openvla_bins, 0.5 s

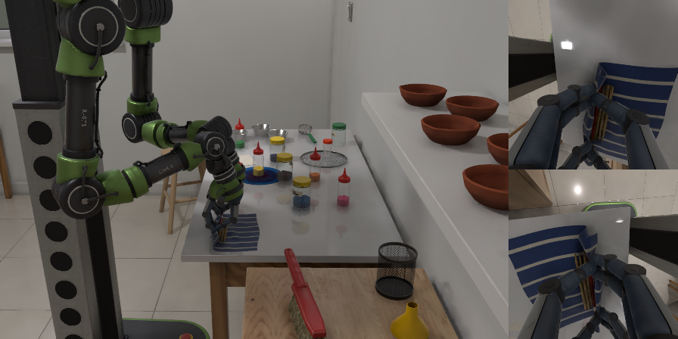R -103 157 1453, -26 89 37, -96 -26 -5, 0, tips 0 -5 143, 12 5 145, -12 3 144. L -100 115 1563, -26 89 37, 96 26 5, 0, tips 0 5 142, 12 -7 144, -12 -7 144. Base. Camera 728, -1 -93 -37

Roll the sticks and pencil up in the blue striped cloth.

134 130 127 129 122 142 0 128 128 128 128 128 128 128 128 128 134 128 128 128 123 141 0 128 128 128 128 128 128 128 128 128 128 128 128
